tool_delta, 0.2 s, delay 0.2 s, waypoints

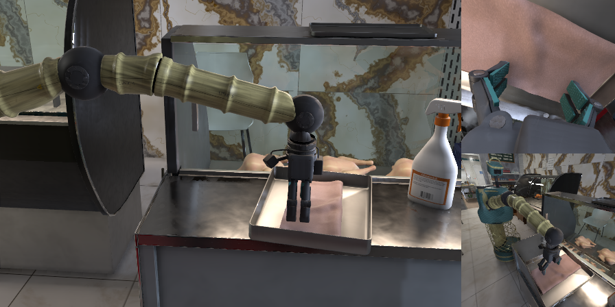R 158 586 1073, 0 100 0, -13 0 -99, 106. Camera 1493, 0 39 92, 100 0 0

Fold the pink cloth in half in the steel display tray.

R481512440500501500498
